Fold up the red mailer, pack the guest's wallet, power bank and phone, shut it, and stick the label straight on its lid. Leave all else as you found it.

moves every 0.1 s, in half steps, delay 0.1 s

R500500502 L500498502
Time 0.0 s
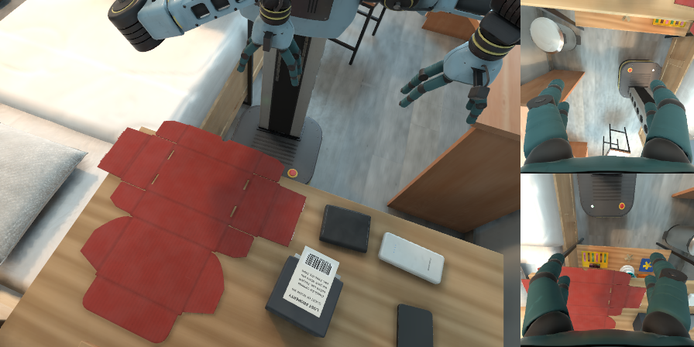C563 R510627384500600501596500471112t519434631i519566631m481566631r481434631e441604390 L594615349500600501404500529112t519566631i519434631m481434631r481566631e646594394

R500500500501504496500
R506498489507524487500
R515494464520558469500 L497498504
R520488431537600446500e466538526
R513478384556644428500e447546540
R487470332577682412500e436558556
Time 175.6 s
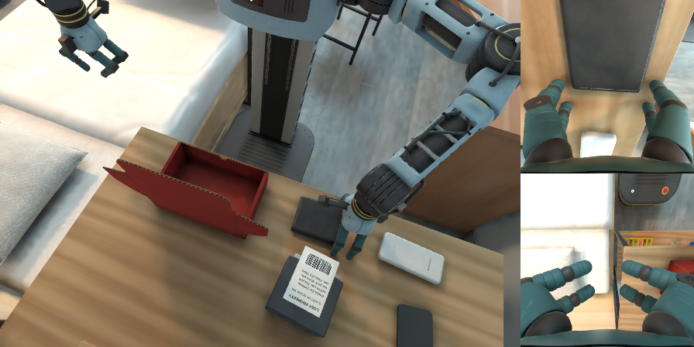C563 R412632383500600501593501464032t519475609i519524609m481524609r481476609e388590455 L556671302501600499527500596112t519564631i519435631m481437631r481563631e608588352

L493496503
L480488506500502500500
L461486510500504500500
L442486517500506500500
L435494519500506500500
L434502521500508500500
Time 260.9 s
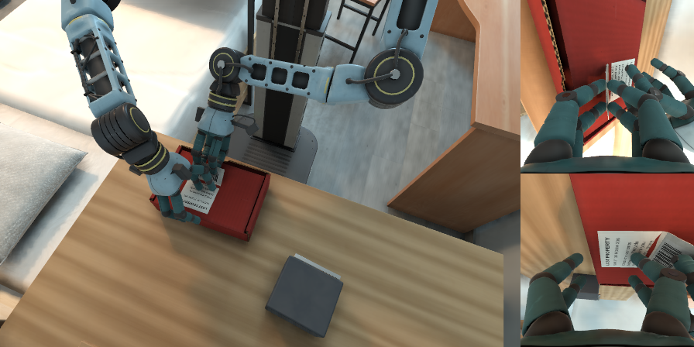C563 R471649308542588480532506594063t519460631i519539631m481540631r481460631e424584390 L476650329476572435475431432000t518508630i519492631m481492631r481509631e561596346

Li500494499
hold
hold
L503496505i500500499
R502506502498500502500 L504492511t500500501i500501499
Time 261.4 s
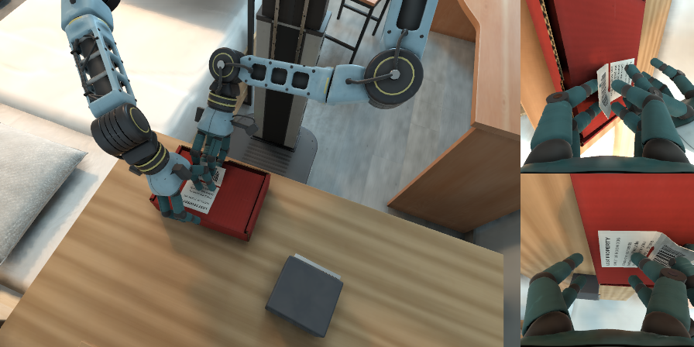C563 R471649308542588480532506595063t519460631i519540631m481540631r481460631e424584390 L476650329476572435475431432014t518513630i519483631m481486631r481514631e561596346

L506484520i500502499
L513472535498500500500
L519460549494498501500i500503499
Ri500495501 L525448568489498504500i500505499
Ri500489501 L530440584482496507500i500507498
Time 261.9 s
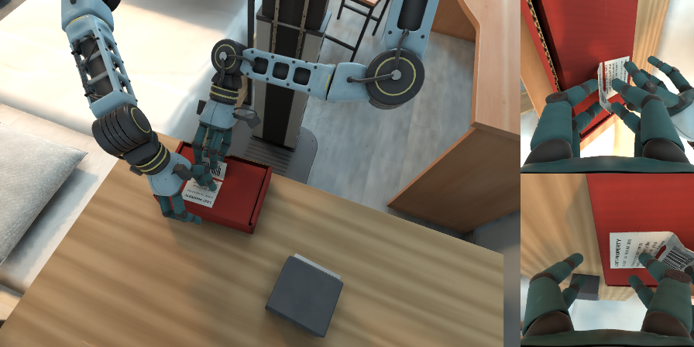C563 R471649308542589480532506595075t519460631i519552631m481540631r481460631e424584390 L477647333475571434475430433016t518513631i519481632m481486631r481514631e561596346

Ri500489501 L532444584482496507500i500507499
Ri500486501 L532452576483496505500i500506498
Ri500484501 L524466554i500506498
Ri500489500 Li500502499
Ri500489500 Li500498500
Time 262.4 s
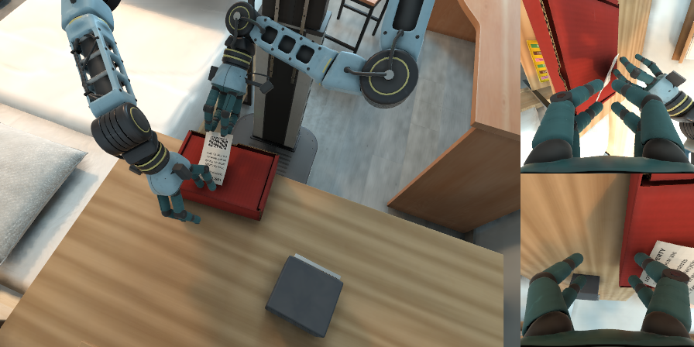C563 R471649309542589481532505595068t519460631i519544631m481540631r481460631e424584390 L482636348474563427479422441009t518513631i519488631m481486631r481514631e560598348

L502498500498498500500
Ri500489500
Ri500489500
hold
hold
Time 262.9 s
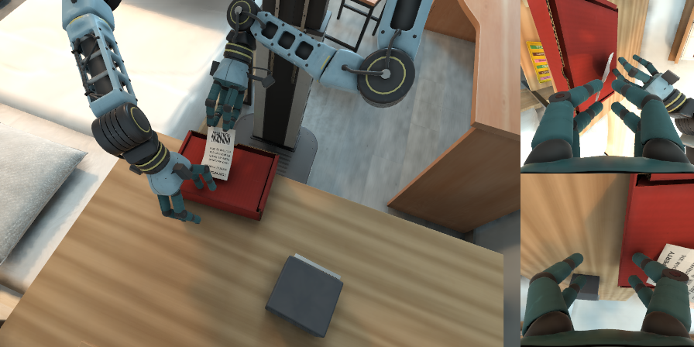C563 R471649309542589480532506595065t519460631i519541631m481540631r481460631e424584390 L483636349474562426479421442011t518513631i519487631m481486631r481514631e559598348

Ri500489500
L500502498
Ri500489501
hold
hold
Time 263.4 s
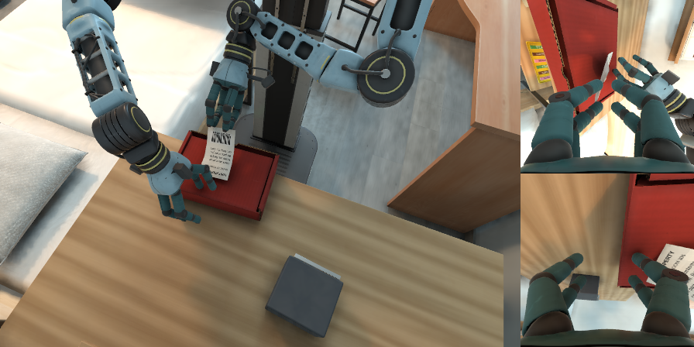C563 R471649309542589480532506595065t519460631i519541631m481540631r481460631e424584390 L483636349474562426480421442011t518513631i519486631m481486631r481514631e559598348

L500500500500502502500
Ri500489500 L500500498501504504500
L500500498501506504500
L502500498503508507500
Ri500488500 L500500498503510507500
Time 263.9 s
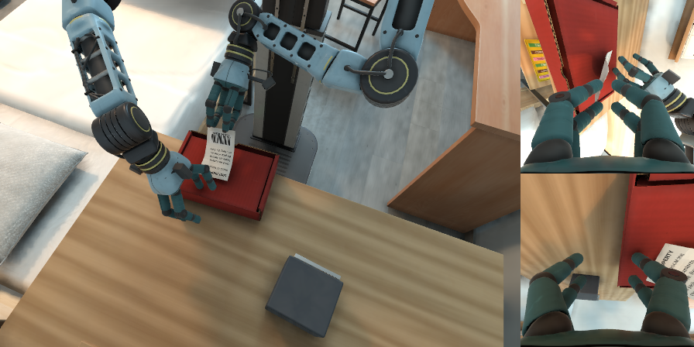C563 R471649309542589481532506595064t519460631i519541631m481540631r481460631e424584390 L483636348472562426480421442011t518513631i519486631m481486631r481514631e560598348

L500500498502512509500
L500502498503510507500
L500502500503510507500
hold
L500500498501506504500
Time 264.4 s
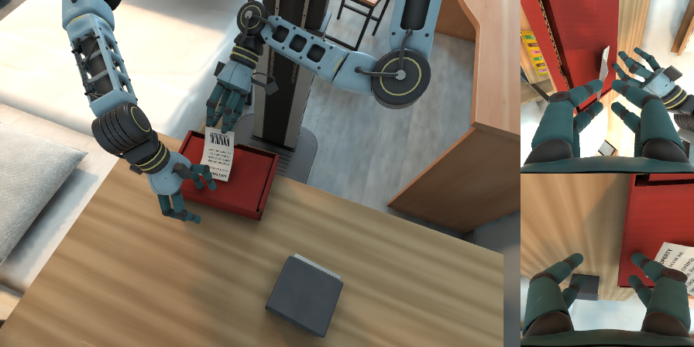C563 R471649309542589481532506595064t519460631i519541631m481540631r481460631e424584390 L482636348464561430479421442011t518513631i519486631m481486631r481514631e565597346

L500500498
L500500498502502502500
hold
Ri500487500
hold
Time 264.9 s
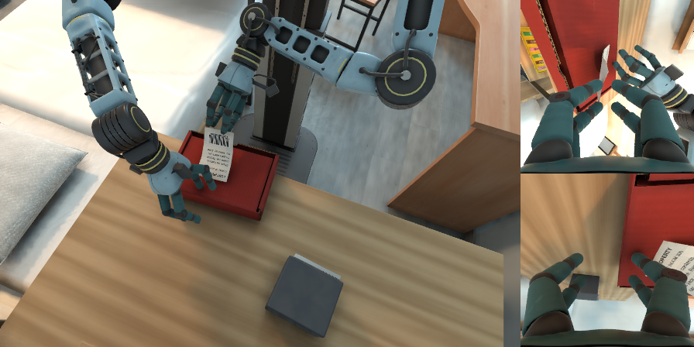C563 R471649309542589481532506595064t519460631i519541631m481540631r481460631e424584390 L482636348461561431480421442011t518513631i519486631m481486631r481514631e566596345

hold
Lm500492500
hold
Lm500491500
Lm500491500
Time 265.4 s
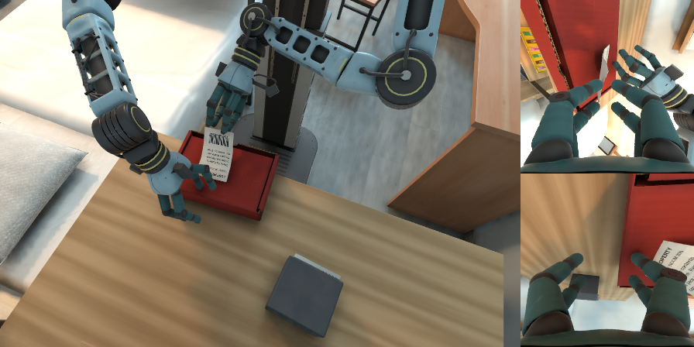C563 R471649309542589481532505595064t519460631i519540631m481540631r481460631e424584390 L482636348461561431480421442011t518513631i519486631m481480631r481514631e567596345

Lm500490500
Lm500490500
Lm500492500
hold
hold
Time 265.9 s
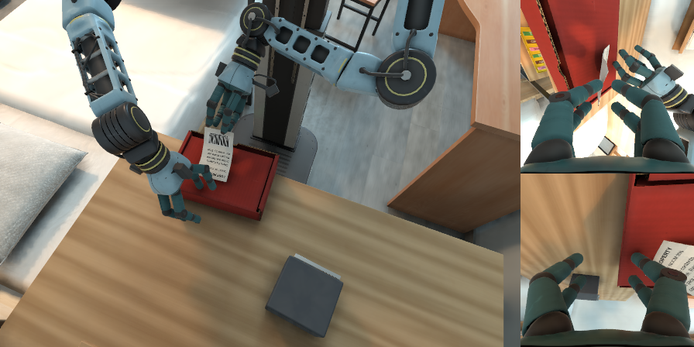C563 R471649309542589481532505595064t519460631i519540631m481540631r481460631e424584390 L482636348461561431480421442011t518513631i519486631m481468631r481514631e567596345

L500500500498496498500
L500502500497492495500
L498502500496488491500
L496504499497484487500
L494504499495480485500
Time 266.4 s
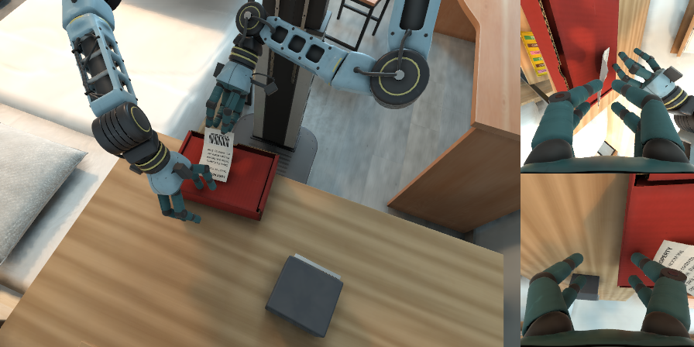C563 R471649309542589481532505595064t519460631i519540631m481540631r481460631e424584390 L482636348466561428480421442011t518513631i519486631m481466631r481514631e564597346

L495504497495476483500
Ri500488499 L495502497494474480500
L494504499494472478500e434502523
L491504502494472478500e411460504
L490504500492472478500e385400485
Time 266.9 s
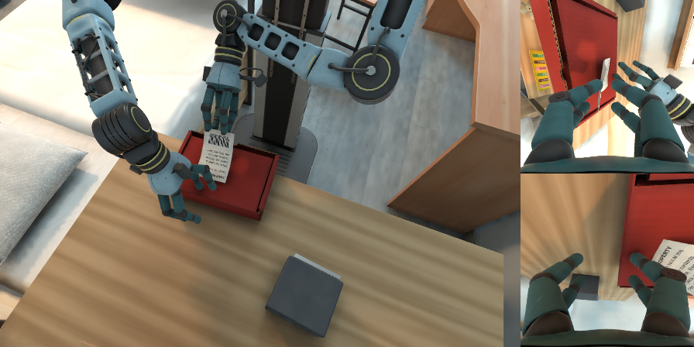C563 R471649309542589480532506595062t519460631i519538631m481540631r481460631e424584390 L482637347487562422479422441011t518513631i519486631m481466631r481514631e554599350

L495500495492470478500e388390488
Ri500491500 L498500489492470478500e404406503
L500498490494472480500e423432517
Ri500492501 L499498494495474483500e438450522
L501498496497480487500e453464521
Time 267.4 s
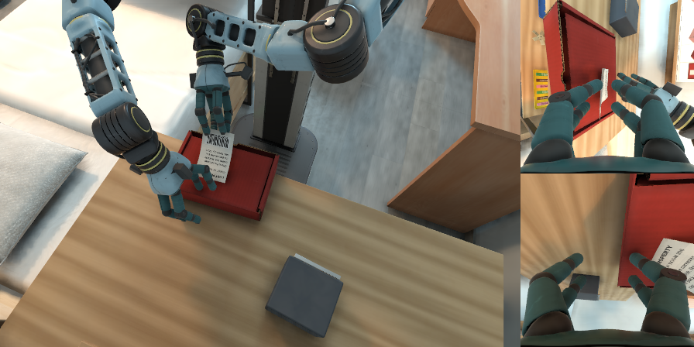C563 R471649309542588480532506594061t519460631i519538631m481540631r481460631e424584390 L481638347511557419479421442011t518513631i519486631m481466631r481514631e534582350

Ri500493501 L500500498498484489500
hold
Ri500494501
hold
Ri500495501
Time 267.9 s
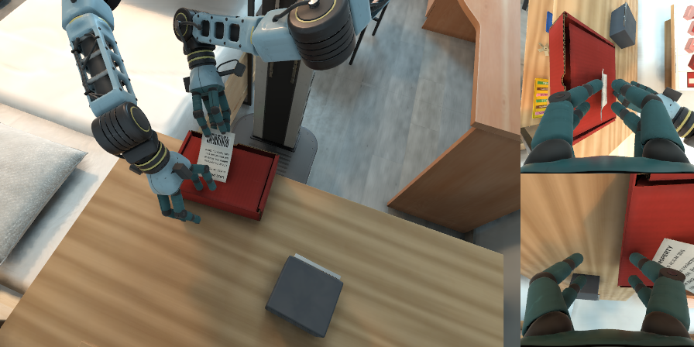C563 R471649309542589480532506594062t519460631i519538631m481540631r481460631e424584390 L481638346522555419480422441011t518513631i519486631m481466631r481514631e527578353

Ri500495500
hold
Ri500496500 Lm500509501
Lm500507502
Lm500507501
Ri500497500 Lm500509501
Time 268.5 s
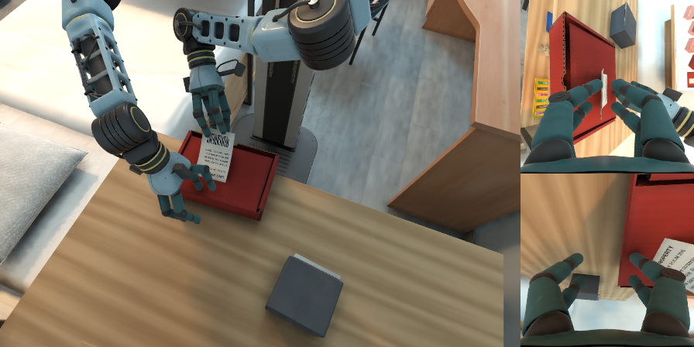C563 R471649309542589480532506594062t519460631i519538631m481540631r481460631e424584390 L481638346522555419480422441011t518513631i519486631m481471632r481514631e527578353

Lm500510500
Lm500510499
Ri500498501 Lm500510499
Lm500508499
Lm500506499
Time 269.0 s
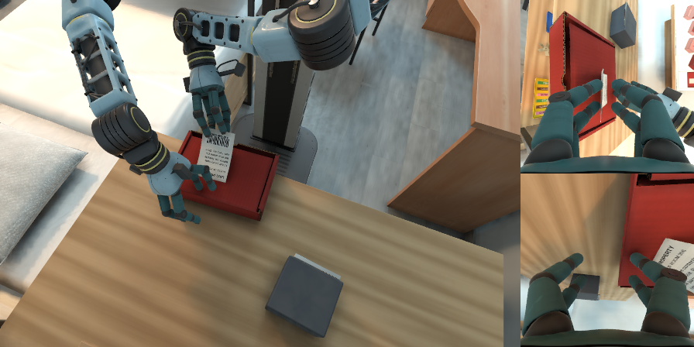C563 R471649309542588480532506594062t519460631i519539631m481540631r481460631e424584390 L481638346522555419480422441011t518513631i519486631m481483632r481514631e527578353

Ri500498501
Ri500499501
hold
hold
Li500491501
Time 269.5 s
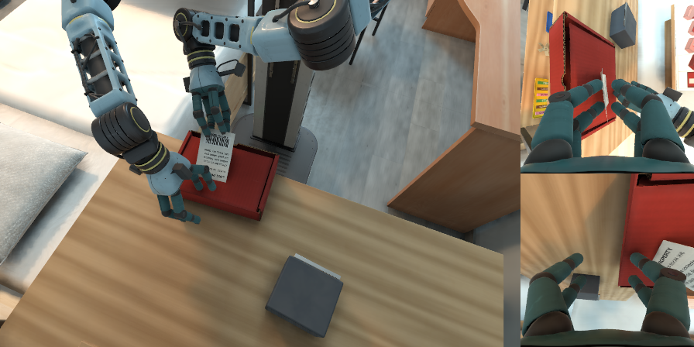C563 R471649308542588480532506594062t519460631i519539631m481540631r481460631e424584390 L481638346522555419480422441011t518513631i519486631m481489631r481514631e527578353

Ri500499501
Ri500500501 Li500491501
Li500491500
Li500491500
Li500491500
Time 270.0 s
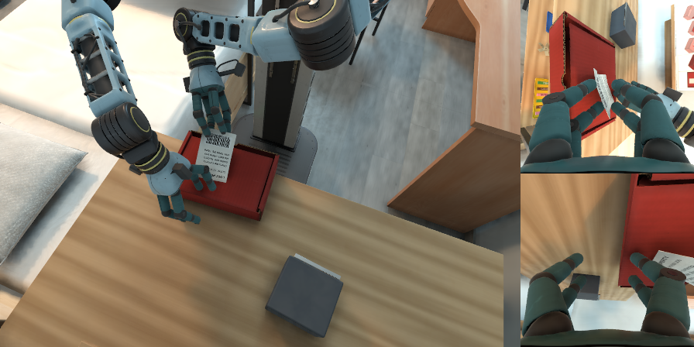C563 R471649308542588480532506594063t519460631i519539631m481540631r481460631e424584390 L481638346522555419480422441020t518513631i519477632m481489631r481514631e527578353

Li500492500
Ri500501501
hold
hold
Ri500501500
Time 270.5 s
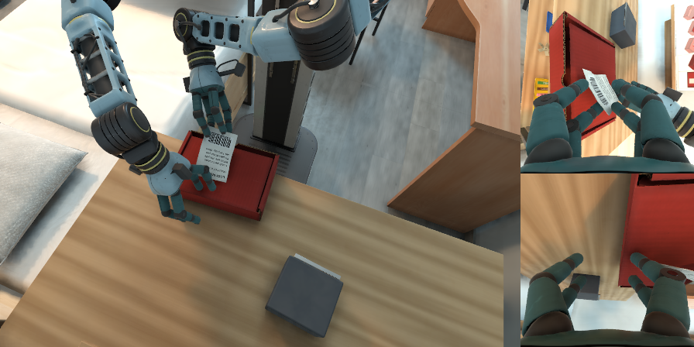C563 R471649308542588480532506594063t519460631i519539631m481540631r481460631e424584390 L481638346522555419480422441030t518513631i519467632m481489631r481514631e527578353

Lm500503500r500497501
Lr500491499
Ri500502501
Lr500493498
Ri500502501
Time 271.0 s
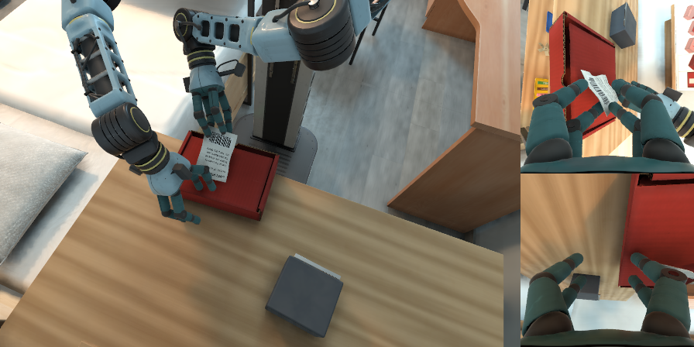C563 R471649308542588480532506594063t519460631i519539631m481540631r481460631e424584390 L481638346522555419480422441031t518513631i519466632m481491631r481508630e527578353

Lm500502499r500496498
Lm500504499r500495497
Lm500505498r500494497
Lm500506498r500494497
Lr500494497
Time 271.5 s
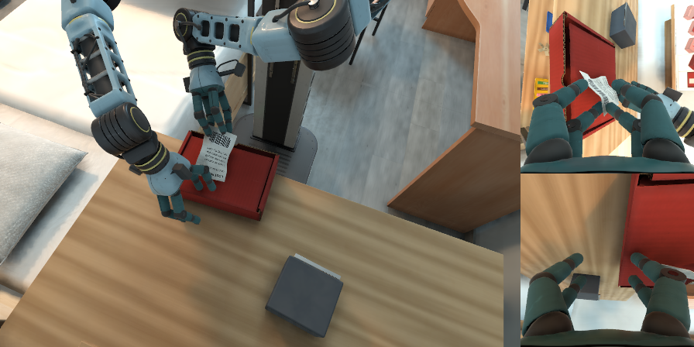C563 R471649308542588480532506594063t519460631i519539631m481540631r481460631e424584390 L481638346522555419480422441031t518513631i519466632m481491632r481505629e527578353

Ri500503501 Lm500507497
Lm500508496
hold
Ri500503500
hold
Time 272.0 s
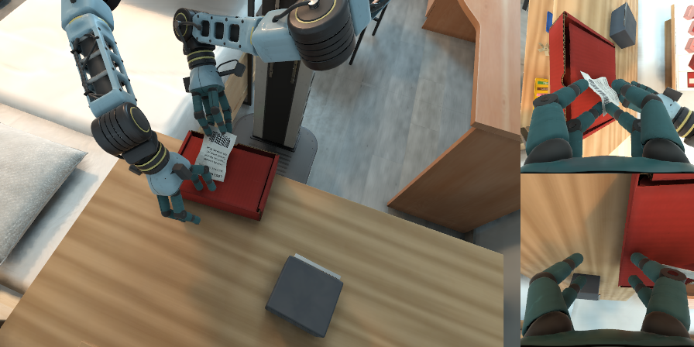C563 R471649308542588480532506594063t519460631i519540631m481540631r481460631e424584390 L481638346522555419480422441030t518513631i519467631m481492631r481504629e527578353

Li500487499m500501500r500500501
Li500486500
Li500486500r500501501
Ri500503501 Li500490499m500502500
Li500492500m500503500r500499499
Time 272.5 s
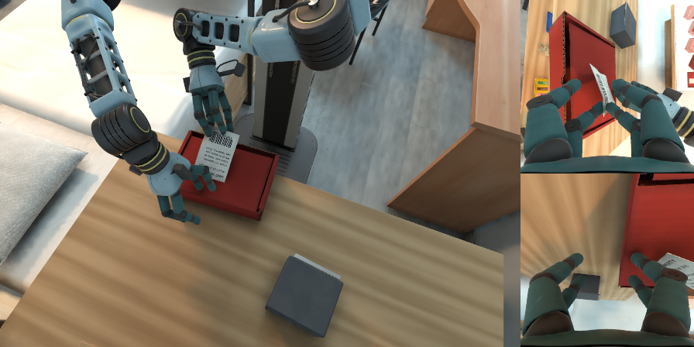C563 R471649308542588480532506594063t519460631i519540631m481540631r481460631e424584390 L481638346522555419480422441042t518513631i519455631m481491631r481505630e527578353

Li500493500
Lm500504499r500497498
Ri500504501
hold
hold
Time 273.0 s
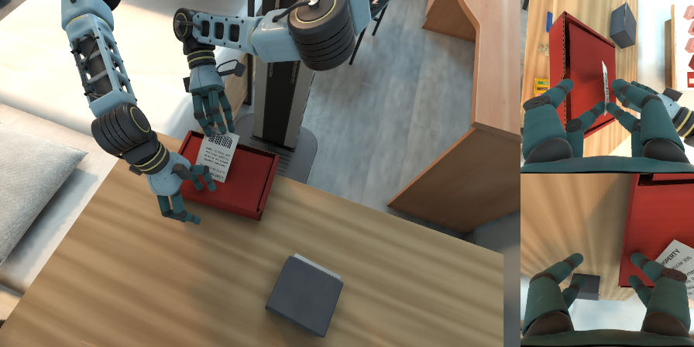C563 R471649308542588480532506594063t519460631i519540631m481540631r481460631e424584390 L481638346522555419480422441051t518513631i519446631m481492632r481506629e527578353

Li500508501m500499499r500495498
Li500515501m500499498r500493496
Lm500497499r500491495
Li500515501m500500498r500491495
Li500513499m500503498r500492495
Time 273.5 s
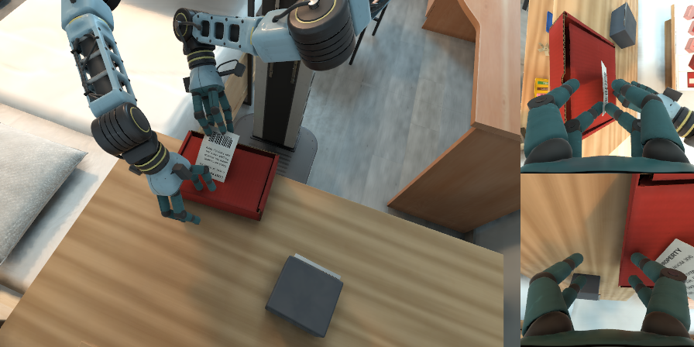C563 R471649308542588480532506594063t519460631i519540631m481540631r481460631e424584390 L481638346522555419480422441040t518513631i519457632m481489631r481503628e527578353

Li500511499m500507498r500495497
Lm500508499r500498499
hold
hold
Ri500504501
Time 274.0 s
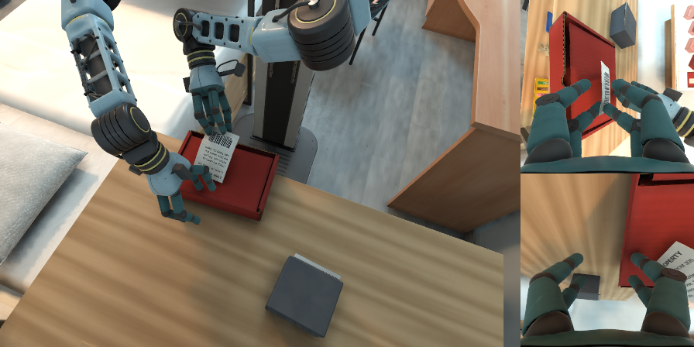C563 R471649308542588480532506594063t519460631i519540631m481540631r481460631e424584390 L481638346522555419480422441027t518513631i519470632m481489632r481501627e527578353

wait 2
R502500502
R500490502i500505500 Le494492501
R500478502 L502494500
R501466504498498500500i500503500 L502490500
R502458509498496500500i500498500 L499488496498498500500
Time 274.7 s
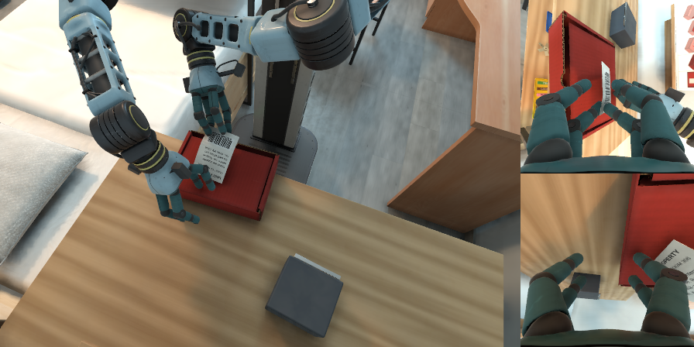C563 R471647308542588479532507595067t519460631i519543632m481540631r481460631e423583390 L481637346522555419480422441026t518513631i519471632m481490632r481502627e527577353

R503456513i500497500 L494490489498496500500
R503458513500496500500 L491494482498494498500
R503462513500496500500 L490498480498494498500
R504474509500496500500i500499500 L488500479498494498500
L488502479498494498500
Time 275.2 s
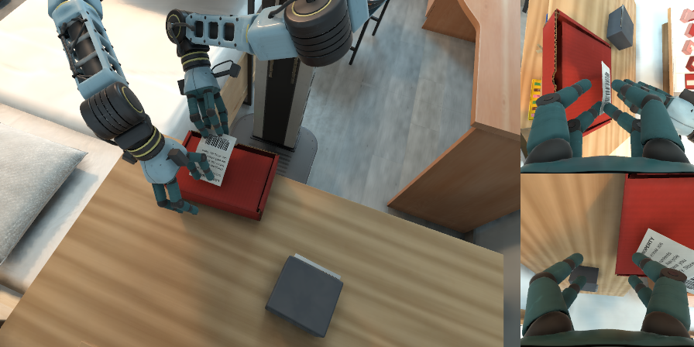C563 R471639310543588480530507595065t519460631i519541632m481540631r481460631e419581392 L479636343525554420481421441026t518513631i519471632m481490632r481502627e526576354

L489500483500494498500
L491500486
L496498491500498500500
hold
hold
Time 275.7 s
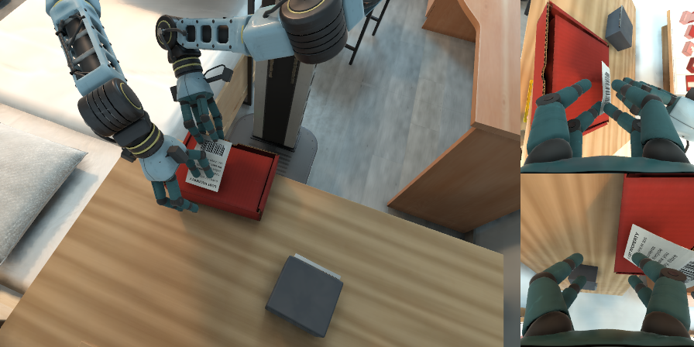C563 R471638311543588480529507595065t519460631i519541632m481540631r481460631e419580392 L477636340528554420481422441026t518513631i519471632m481490632r481502627e524576355

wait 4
R504498501 L504500503
hold
hold
hold
L505504503500498500500
L507512506502498500500
L507520507504498499500
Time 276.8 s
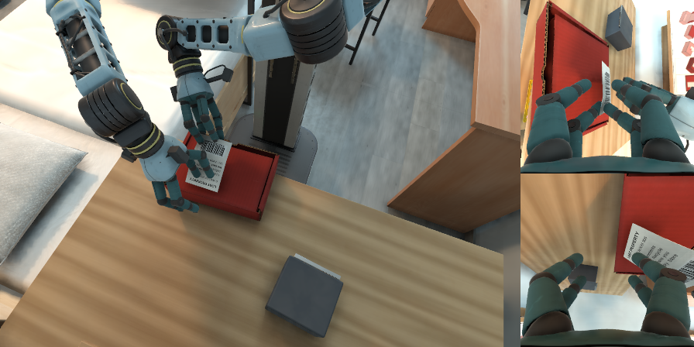C563 R471638310543588480529507595065t519460631i519541632m481540631r481460631e419580392 L477636340528553420482422441026t518513631i519471632m481490632r481502627e524576355

L506526509507498497500
L506528509511498496500
L506528509515498497500
L505528507517500495500
L503528507519500496500
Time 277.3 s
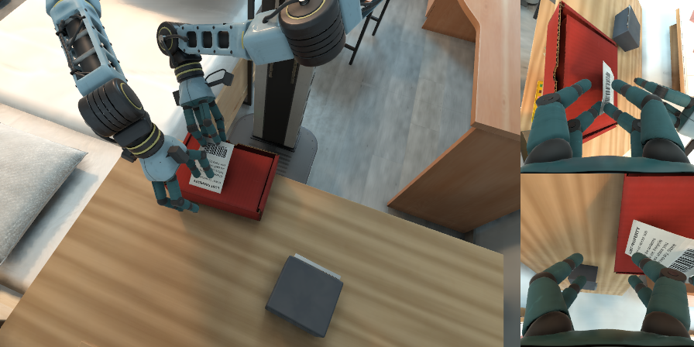C563 R471638310543588480529507595065t519460631i519541632m481540631r481460631e419580392 L478641342531557424481425436026t518513631i519471632m481490632r481502627e524579357

L503526505519500496500
L503522505517500495500
hold
L502506500
hold
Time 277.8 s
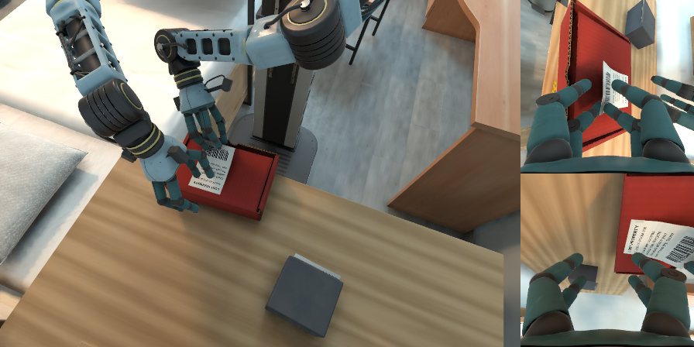C563 R471638310543588480529507595065t519460631i519541632m481540631r481460631e419580392 L478647342533565431479434428026t518513631i519471632m481490632r481502627e525581357

hold
hold
R509504508
R514512513
R521518518
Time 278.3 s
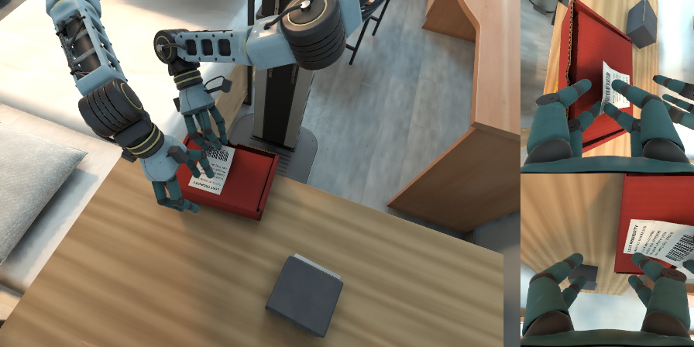C563 R471638311543588480529507595065t519460631i519541632m481540631r481460631e419580392 L478647342533565432479435427026t518513631i519471632m481490632r481502627e525581357

R524524523
R523526525
R522528525
R516528520
R513528515
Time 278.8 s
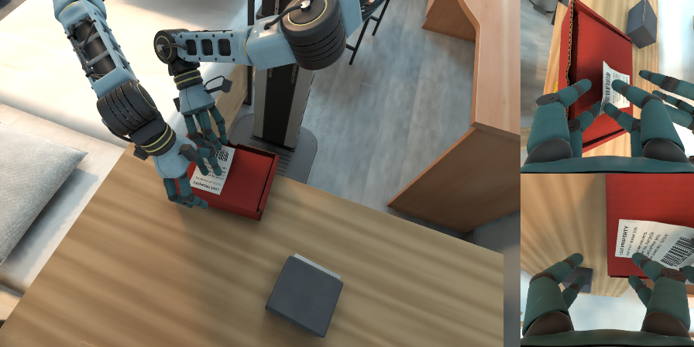C563 R475643315543588480529508595065t519460631i519541632m481540631r481460631e418583393 L478647342533565432479435427026t518513631i519471632m481490632r481502627e525581357

R509524508
R507518504
R506516501
R504514501
R502512500
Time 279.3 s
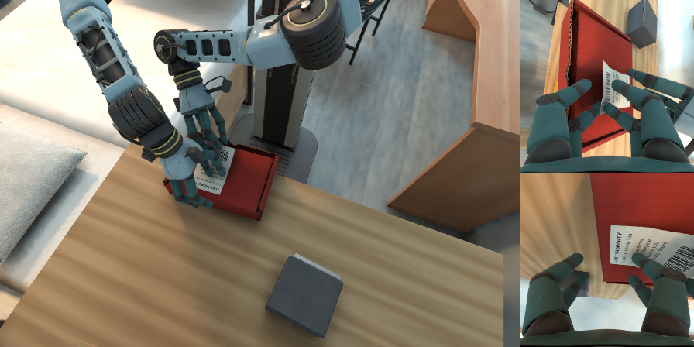C563 R477648316543588480529507596065t519460631i519541632m481540631r481460631e419585394 L478647342533565432479435427026t518513631i519471632m481490632r481502627e525581357

R502510502i500499500
R502510502
hold
hold
Lm500503498r500509503
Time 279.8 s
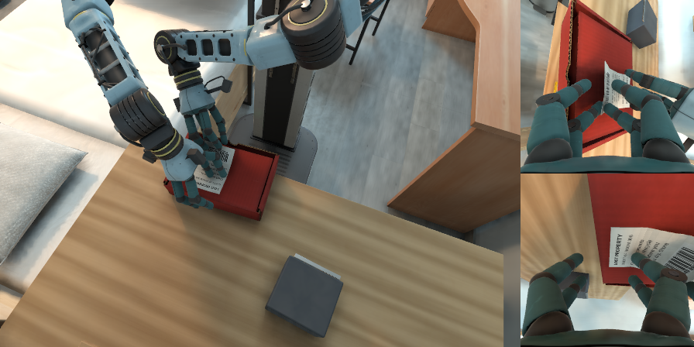C563 R477649316543588481529507596064t519460631i519540631m481540631r481460631e420585394 L478647342533565432479435427026t518513631i519471632m481490632r481502627e525581357

Lm500505497
Lm500507496r500510502
Lm500506497r500509501
Lr500509501
Lm500501500r500507501
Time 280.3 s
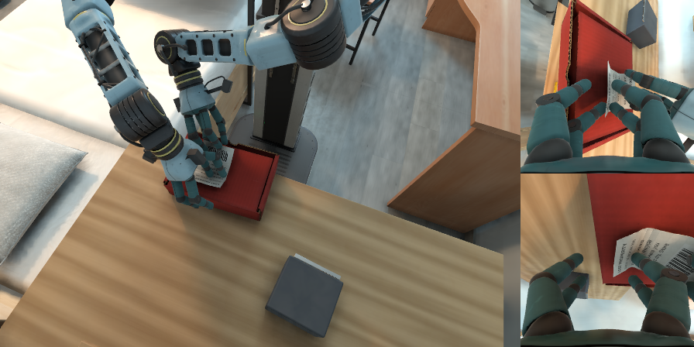C563 R477649316543588481529506596064t519460631i519540631m481540631r481460631e420585394 L478647342533565432479435427026t518513631i519471632m481494629r481512630e525581357

L502498502i500501500m500498503
Lm500495503
Lm500493503
Lm500492502
Ri500501501
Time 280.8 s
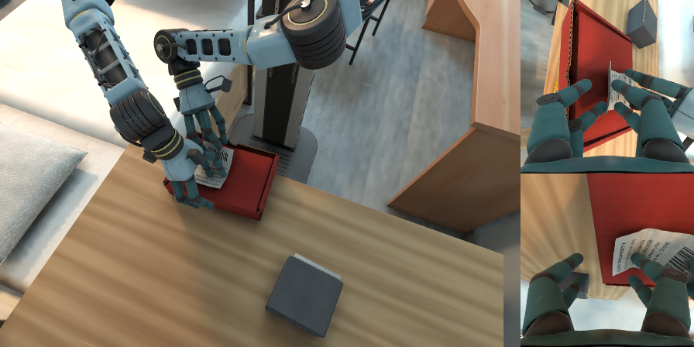C563 R477649316543588481529506596063t519460631i519540631m481540631r481460631e420585394 L478647342533565432479435427026t518513631i519471632m481492632r481518631e525581357

Lm500497500
Lm500503498
Lm500507497
L502498502
L503498505m500505498
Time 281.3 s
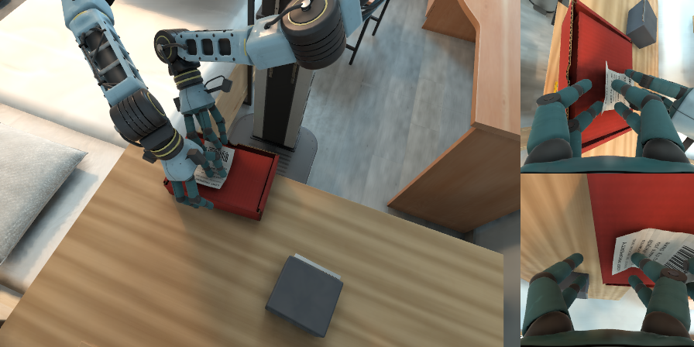C563 R477649316543588481529506596063t519460631i519540631m481540631r481460631e420585394 L478647342533565432479435427026t518513631i519471632m481489632r481518631e525581357

L502498509m500504498e496494501
L504498511
L503498513
L505496515
L505496517
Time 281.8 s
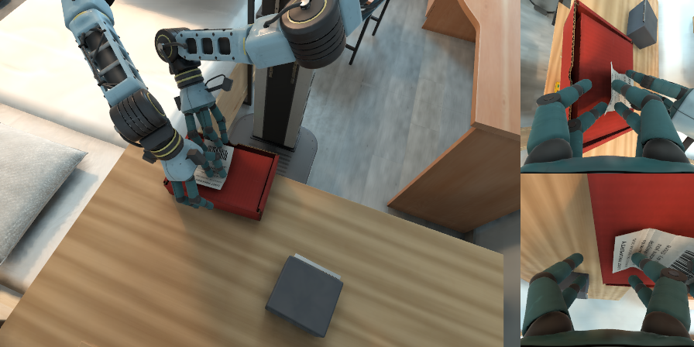C563 R477649316543588481529506596064t519460631i519541631m481540631r481460631e420585394 L478647343533565432479435427026t518513631i519471632m481493630r481518631e525580357

L505496515
R502498502500500500500i500498501 L500498498
Ri500496501
R502498500
Ri500496500
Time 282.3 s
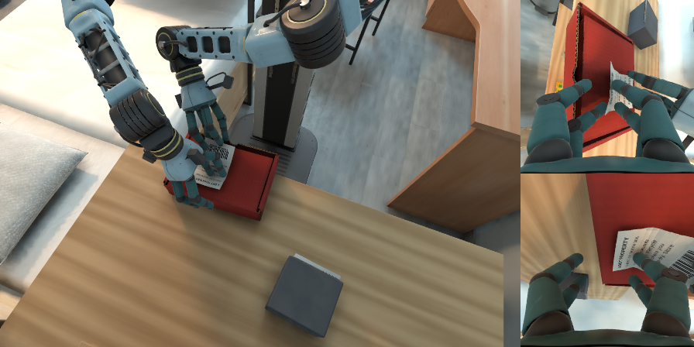C563 R477649317543589482529506596066t519460631i519542632m481540631r481460631e420585394 L479647344533565432479435427026t518513631i519471632m481494629r481518631e525581357

hold
L502500500
Ri500497500
R502498500
R502492500i500498499 L502498502
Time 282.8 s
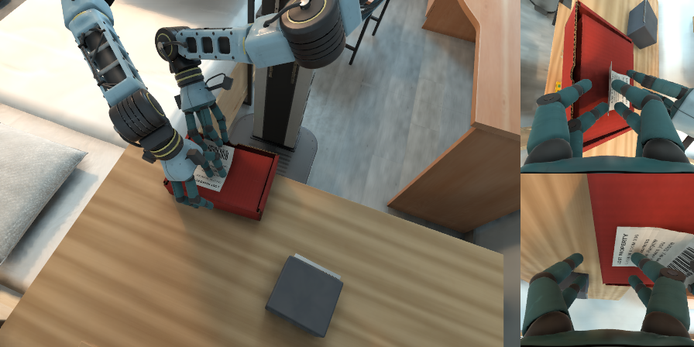C563 R477649316543588482529506596063t519460631i519540632m481540631r481460631e420585394 L478647344533565432479435427026t518513631i519471632m481495629r481518631e525580357

R502486500
R502482502i500501500
R501482504i500502500
hold
hold
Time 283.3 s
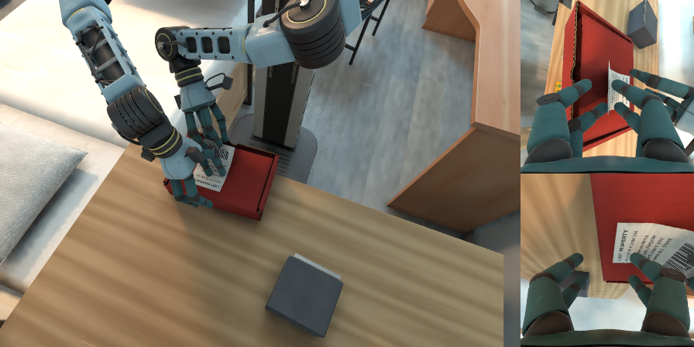C563 R476647316543588481529506596062t519460631i519539631m481540631r481460631e419584394 L478647344533565432479435427026t518513631i519471632m481495629r481518631e524580357

L502500500
hold
hold
hold
R500500498502500509500t500493500i500507500m500507500r500493500
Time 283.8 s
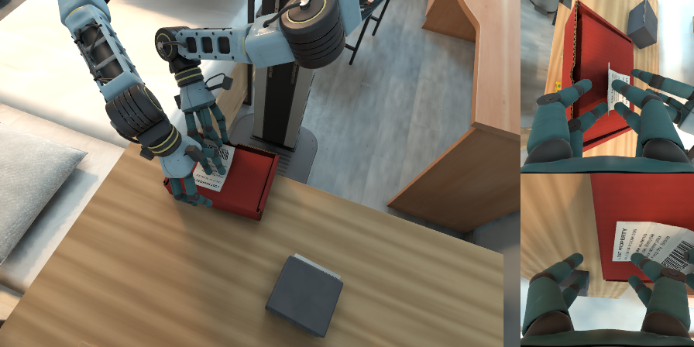C563 R476646316543588482529506596063t519460631i519540631m481540631r481460631e419584394 L478647344533565432479435427026t518513631i519471632m481495629r481518631e524580357

R495502495507500516500t500481500i500519500m500519500r500481500 L502498500
R491502492511502525500t500481500i500520500m500519500r500481500 L502500498
R486502489514502531500
R486502489515502536500r500493499 L500500498
R484502489515502538500
